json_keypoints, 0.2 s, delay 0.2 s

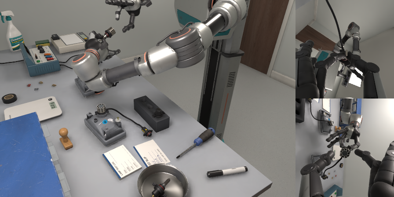R 490 84 349, 63 62 -47, 43 22 87, 48, tips 0 -34 144, 23 101 130, 0 31 147, -23 101 131. L 584 119 298, -41 -91 6, 52 -18 83, 0, tips 0 11 143, 23 -78 145, 0 -5 143, -23 -78 145. Camera 708 1092 630, -26 -80 -55, -95 32 0
{"right": {"points": [414.6, 9.8, 404.7, 475.9, 76.4, 319.0, 505.1, 91.2, 378.1], "thumb": [0.0, -33.8, 144.5], "index": [23.0, 101.2, 130.5], "middle": [0.0, 31.5, 146.6], "ring": [-23.0, 100.9, 130.8]}, "left": {"points": [632.7, 228.1, 290.5, 588.9, 117.0, 305.9, 578.4, 120.6, 289.3], "thumb": [0.0, 11.1, 142.6], "index": [23.0, -77.7, 145.3], "middle": [0.0, -4.7, 142.5], "ring": [-23.0, -77.9, 144.8]}}

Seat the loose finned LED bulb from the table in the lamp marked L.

{"right": {"points": [414.5, 9.7, 404.7, 475.6, 76.3, 318.7, 505.2, 91.2, 378.4], "thumb": [0.0, -34.7, 144.8], "index": [23.0, 102.8, 129.0], "middle": [0.0, 31.8, 146.7], "ring": [-23.0, 103.4, 129.0]}, "left": {"points": [632.6, 228.0, 290.6, 588.8, 117.0, 306.2, 578.3, 120.6, 289.5], "thumb": [0.0, -13.6, 128.1], "index": [23.0, -78.1, 144.8], "middle": [0.0, 28.3, 119.5], "ring": [-23.0, -77.6, 144.9]}}
